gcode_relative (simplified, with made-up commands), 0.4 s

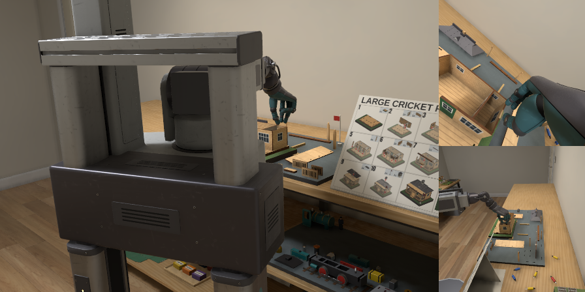R 676 18 148, 2 1 -100, 93 -36 2, 15, tips 15 33 122, 24 62 123, 7 63 123, -8 31 78, -18 32 70. Base. Camera -973 -523 550, 87 41 -27, 42 -91 -5

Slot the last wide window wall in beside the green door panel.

G91 G1 X50.2 Y-80.3 Z-9.0 A-0.2 B0.5 C-1.2 S15.8
